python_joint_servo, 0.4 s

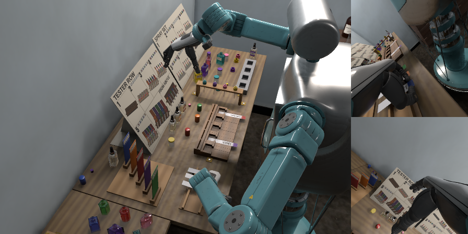R joints 101 6 -62 98 56 -115 76, 482 14 379, 0 0 -100, 100 0 0, 96, tips 15 -12 123, 21 106 124, 4 106 125. L joints 49 75 -83 125 86 -36 -51, 284 226 9, 0 0 -100, -4 100 0, 7, tips 17 -31 107, 18 -62 108, 6 -44 73. Torso joints 294. Base. Camera 148 934 1030, 27 -69 -67, -93 -36 0
right.servo_j([1.758, 0.104, -1.075, 1.716, 0.984, -2.004, 1.326])
right.gripper.move(0.096)
right.move_thumb(0.015, -0.012, 0.123)
right.move_index(0.021, 0.106, 0.124)
right.move_middle(0.004, 0.106, 0.125)
left.servo_j([0.849, 1.311, -1.444, 2.178, 1.494, -0.635, -0.893])
left.gripper.move(0.007)
left.move_thumb(0.017, -0.031, 0.107)
left.move_index(0.018, -0.062, 0.108)
left.move_middle(0.006, -0.044, 0.073)
torso.move(0.294)
base.move(0.000, 0.000, 0.000)

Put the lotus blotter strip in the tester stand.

left.gripper.move(0.005)
left.move_thumb(0.017, -0.032, 0.106)
left.move_index(0.018, -0.061, 0.107)
left.move_middle(0.006, -0.043, 0.073)
